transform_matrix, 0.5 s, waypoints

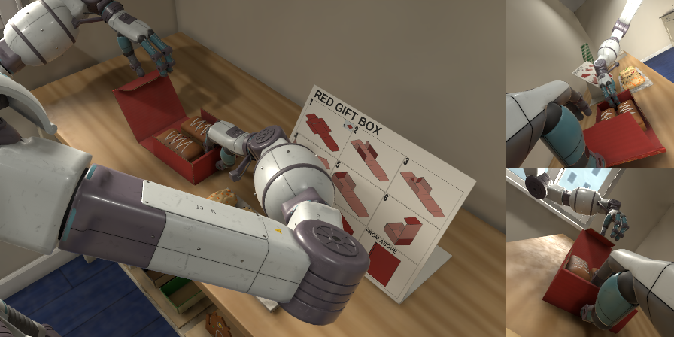R 590 -49 42, 8 42 -90, 17 88 43, 8, tips 21 38 153, 29 65 154, 6 68 154. L 638 222 173, 5 -39 -92, -12 91 -39, 79, tips 21 -9 153, 30 -108 155, 6 -109 154. Base. Camera -119 -759 938, 56 46 -68, 64 -77 0
right matrix: -0.982 0.172 0.083 0.590 0.191 0.885 0.425 -0.049 0.000 0.433 -0.902 0.042; gripper: 0.008; thumb: 0.021 0.038 0.153; index: 0.029 0.065 0.154; middle: 0.006 0.068 0.154
left matrix: -0.992 -0.117 0.054 0.638 -0.129 0.913 -0.386 0.222 -0.004 -0.390 -0.921 0.173; gripper: 0.079; thumb: 0.021 -0.009 0.153; index: 0.030 -0.108 0.155; middle: 0.006 -0.109 0.154
base: 0.000 0.000 0.000

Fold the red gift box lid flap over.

right matrix: -0.982 0.172 0.083 0.590 0.191 0.882 0.431 -0.048 0.000 0.439 -0.899 0.042; gripper: 0.000; thumb: 0.022 0.049 0.150; index: 0.029 0.059 0.152; middle: 0.006 0.066 0.153
left matrix: -0.993 -0.113 0.046 0.633 -0.122 0.925 -0.361 0.136 -0.002 -0.364 -0.931 0.183; gripper: 0.075; thumb: 0.023 -0.013 0.154
